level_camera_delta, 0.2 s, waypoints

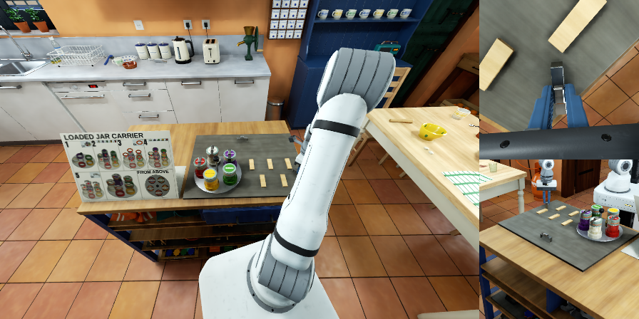R 291 639 522, 0 100 0, 68 0 74, 13. Camera 686, 0 73 68, 100 0 0

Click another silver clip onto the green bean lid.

R499484500500500500494
